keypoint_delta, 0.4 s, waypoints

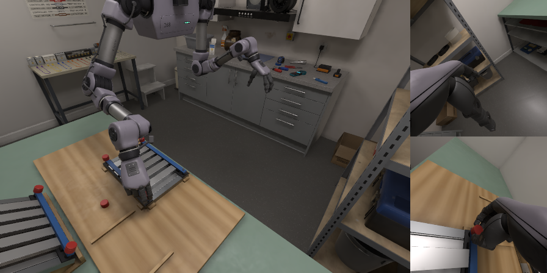R -192 563 426, 0 100 1, 45 1 -89, 19, tips 14 31 124, 22 64 125, 5 65 126, -11 40 60, -27 38 54. L 295 421 1024, 0 100 0, -75 0 66, 96, tips 15 12 123, 26 -105 124, 5 -106 125, -16 -106 122, -40 -102 103. Base. Camera 634, 1 60 80, 100 -2 0

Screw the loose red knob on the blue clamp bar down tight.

R501500500527501483471500509t501512496i499494498m500491496r500502496l500502497 L500500500t500500500
